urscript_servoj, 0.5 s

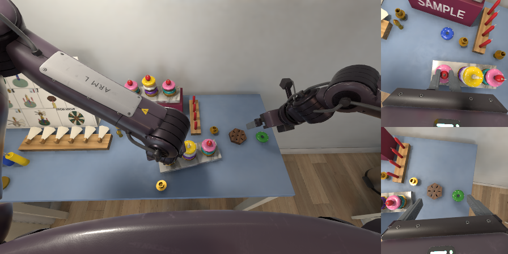R joints 115 79 -123 127 -59 -15 -59, 457 -283 153, 41 10 -90, 22 -97 -1, 110. L joints 110 11 -121 127 -71 -21 36, 384 69 111, 41 9 -91, 21 -98 0, 19. Torso joints 757. Base. Head -2 56. Camera 126 -5 636, 56 -2 -83, -4 -100 0
servoj([2.0129, 1.3725, -2.1444, 2.2191, -1.0324, -0.2552, -1.0258]) # right
rq_move(0) # right
servoj([1.9150, 0.1903, -2.1136, 2.2218, -1.2479, -0.3634, 0.6296]) # left
rq_move(211) # left
set_torso([0.757])
set_base([0.000, 0.000, 0.0000])
set_head([-0.0364, 0.9785])

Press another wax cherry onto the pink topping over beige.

servoj([1.9017, 0.1867, -2.1254, 2.2120, -1.2403, -0.3788, 0.6249]) # left
rq_move(228) # left
set_base([0.000, 0.000, 0.0001])
